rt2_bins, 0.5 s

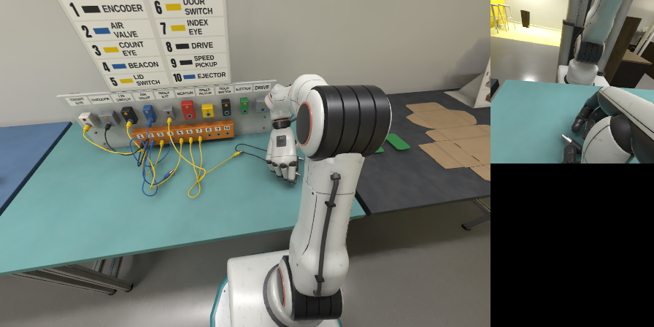R 419 -106 851, -15 -35 -93, -91 41 0, 12, tips 24 43 154, 24 91 157, 9 62 105, -14 57 94, -30 55 85. Base. Head -8 49. Camera 19 146 1410, 65 -9 -75, -14 -99 0

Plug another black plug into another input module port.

0 134 136 129 128 128 82 233 128 128 128 128 128 128 128 128 128 128 128 128 128 128 128 128 128 128 128 128
